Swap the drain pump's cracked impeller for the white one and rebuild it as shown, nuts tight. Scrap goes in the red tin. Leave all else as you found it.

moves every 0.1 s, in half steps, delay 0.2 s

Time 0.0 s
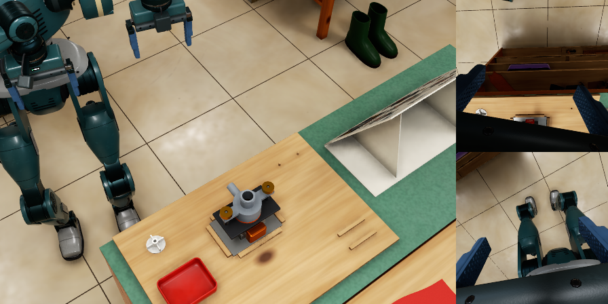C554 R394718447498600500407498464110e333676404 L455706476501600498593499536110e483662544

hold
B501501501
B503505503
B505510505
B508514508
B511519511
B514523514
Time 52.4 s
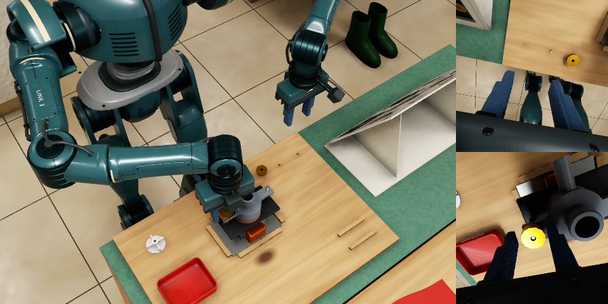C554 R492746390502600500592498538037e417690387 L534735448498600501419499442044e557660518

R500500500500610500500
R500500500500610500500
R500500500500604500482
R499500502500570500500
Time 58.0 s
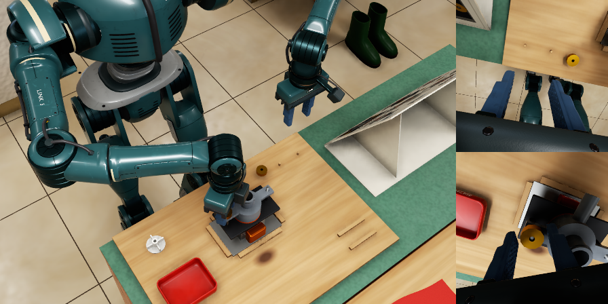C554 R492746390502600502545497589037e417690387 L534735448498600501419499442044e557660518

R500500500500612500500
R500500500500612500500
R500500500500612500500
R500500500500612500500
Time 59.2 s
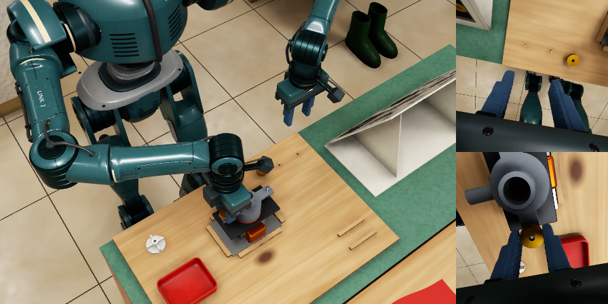C554 R492746390500600498567498426026e417691387 L534735448498600501419499442044e557660518

R500500500500388500490
R500500500500386500500
R500500500500386500500
R500500500500388500500
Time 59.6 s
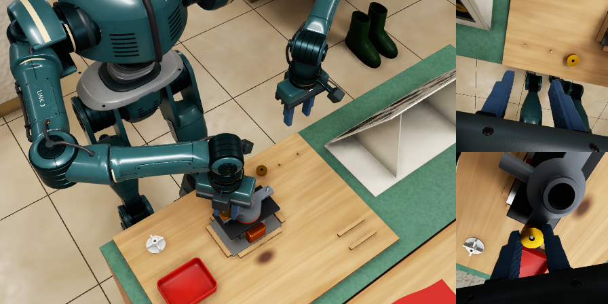C554 R492746390502600498599498487026e417690387 L534735448498600501419499442044e557660518

R500500500500388500500
R500500500500388500500
R499500502500388500500
R500500500500386500500
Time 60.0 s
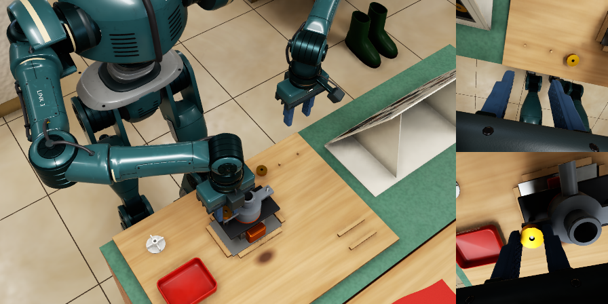C554 R492746390502600500576498565026e417690387 L534735448498600501419499442044e557660518

R498500499500386500500
R498500499500388500500
R498500499500388500500
R498500499500388500500
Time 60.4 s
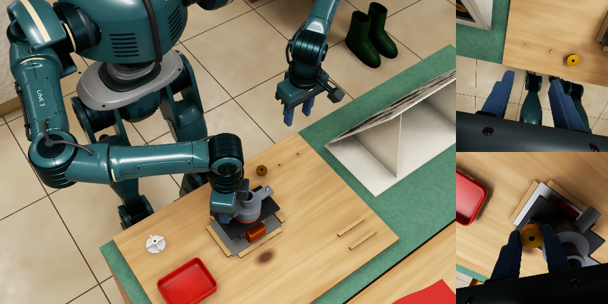C554 R493746390501600502502498600026e417690387 L534735448498600501419499442044e557660518

R498500499500388500500
R498500499500388500500
R498500499500388500500
R498500499500386500500
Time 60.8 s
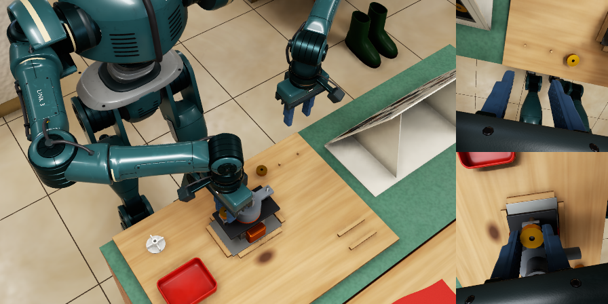C554 R493746390500600502427498568026e417690387 L534735448498600501419499442044e557660518

R498500499500386500500
R498500499500388500500
R498500499500388500500
R500500500500388500500
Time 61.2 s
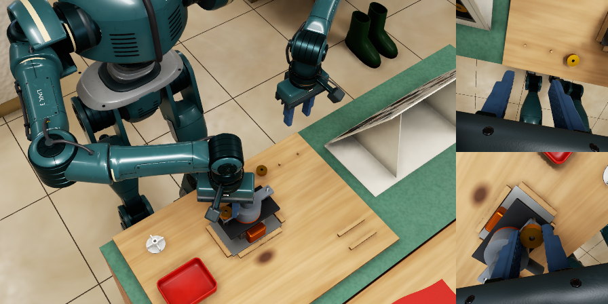C554 R493746391498600501400498491026e417690387 L534735448498600501419499442044e557660518

R500500500500388500500
R500500500500388500500
R500500500500394500500
R500500500500434500500
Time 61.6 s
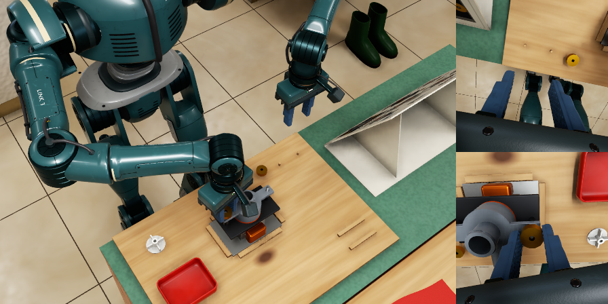C554 R492746391498600499439498420026e417689387 L534735448498600501419499442044e557660518

R500500500500476500500
hold
hold
R500500500500504500514
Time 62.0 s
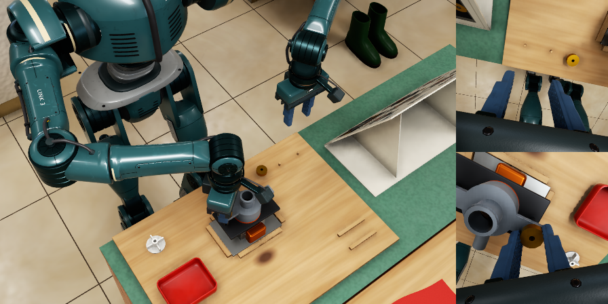C554 R492746391498600499475498403026e417689387 L534735448498600501419499442044e557660518

R500500500500514500511
R500500500500550500500
R500500500500590500500
R498500499500608500500e496492499
R498500499500610500500
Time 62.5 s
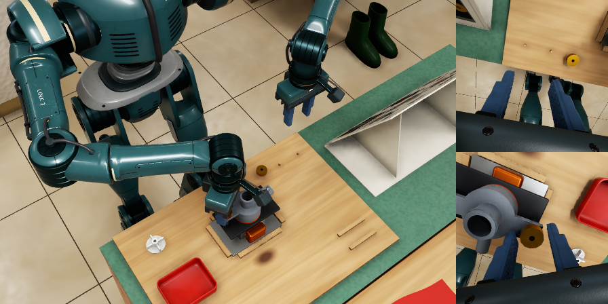C554 R492746391498600499460498409037e417689387 L534735448498600501419499442044e557660518

R500500500500612500500
R500500500500612500500
R500500500500610500500
R500500500500610500500
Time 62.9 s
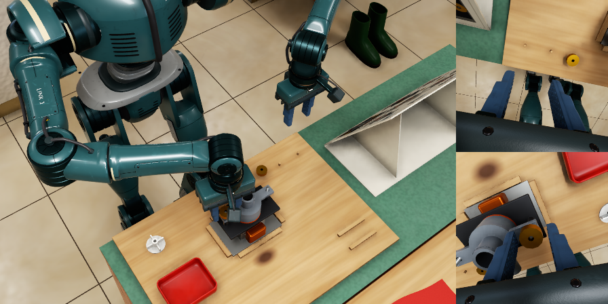C554 R492746391498600501406498467037e417688387 L534735448498600501419499442044e557660518

R502500501500612500500
R502500501500612500500
R500500500500612500500
R498500499500610500500
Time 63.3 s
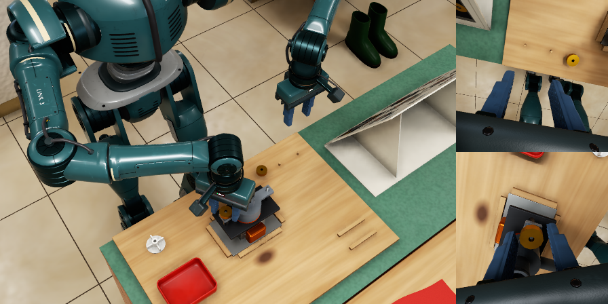C554 R493746390499600502412498547037e417689387 L534735448498600501419499442044e557660518

R498500499500610500500
R500500500500612500500
R500500500500612500500
R500500500499610502500
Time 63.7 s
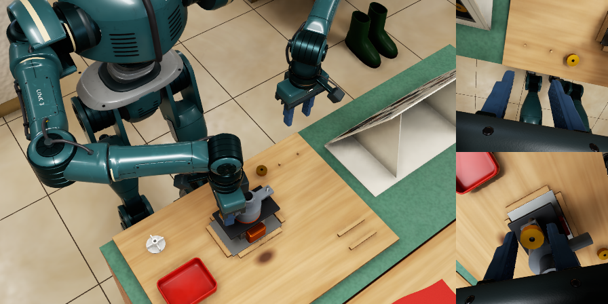C554 R493746390501600503474498597037e417689387 L534735448498600501419499442044e557660518

R500500500499610502500
R502500501500612500500
R500500500500612500500
R498500499500610500500
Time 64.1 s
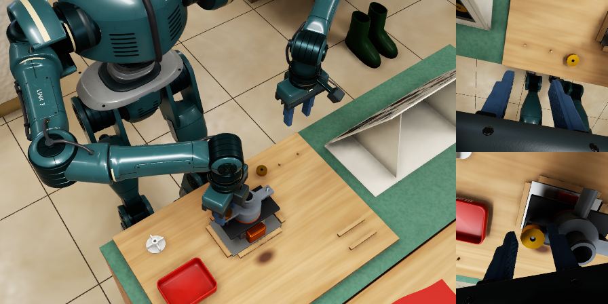C554 R492746390502600501554498584037e417690387 L534735448498600501419499442044e557660518

R500500500500610500500
R500500500500612500500
R500500500500612500500
R500500500500610500500
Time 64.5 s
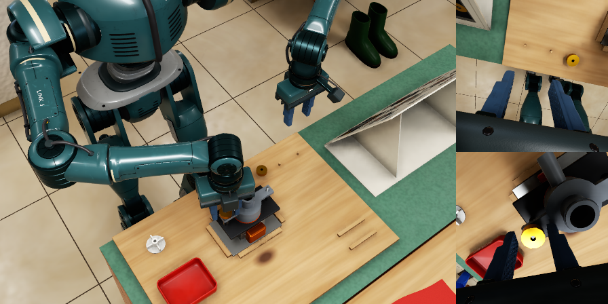C554 R492746390502600500598498518037e417690387 L534735448498600501419499442044e557660518

R500500500500610500500
R500500500500604500482
R500500500500570500500
R500500500500524500500
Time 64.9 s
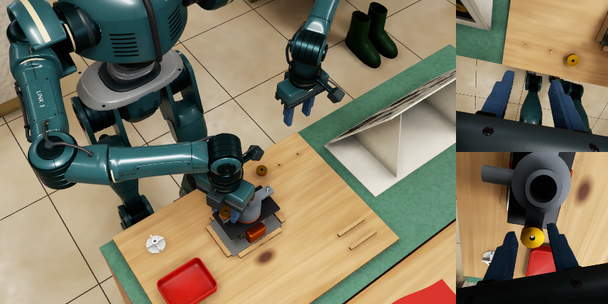C554 R492746390501600498580498439037e417691387 L534735448498600501419499442044e557660518

R500500500500462500500
R500500500500412500500
R500500500500390500492
R499500502499388502500
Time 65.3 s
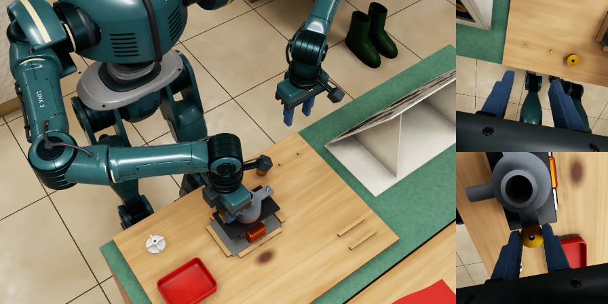C554 R492746390501600498567498426025e417691387 L534735448498600501419499442044e557660518

R499500502500388500500
R499500502500388500500
R499500502500386500500
R499500502500386500500
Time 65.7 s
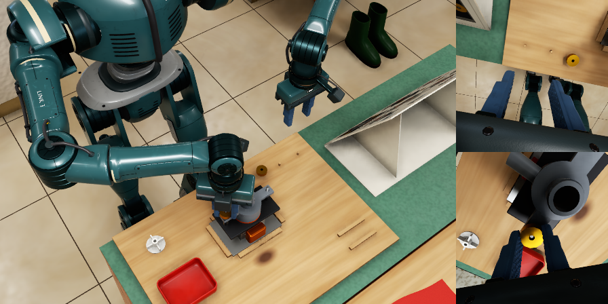C554 R492746390502600499600498498025e417691387 L534735448498600501419499442044e557660518

R497500501500388500500
R497500501500388500500
R497500501500386500500
R497500501500386500500
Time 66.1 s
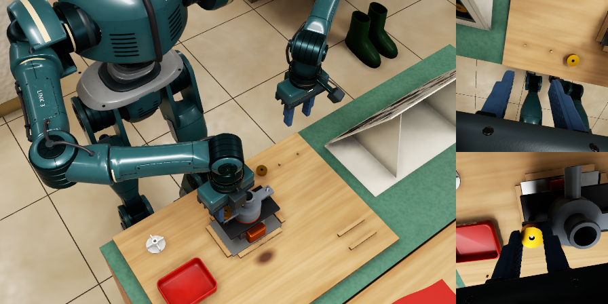C554 R493746390502600501568498573025e417690387 L534736448498600501419499442044e557660518

R497500501500388500500
R496500500500388500500
R497500501500388500500
R498500499500386500500
